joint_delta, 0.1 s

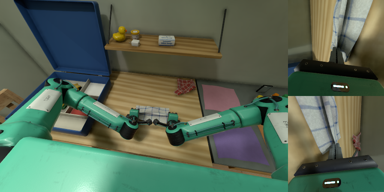R joints 71 30 -121 127 2 -93 26, 471 -102 35, 79 0 -62, 62 0 79, 2. L joints 67 33 -117 128 -1 -93 23, 466 108 34, 79 0 -62, -62 0 -79, 2. Torso joints 642. Base. Head 9 52. Camera 130 12 647, 61 9 -79, 15 -99 0

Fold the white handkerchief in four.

R488496494484485506505498 L494495489484486506510498 T502 E499500
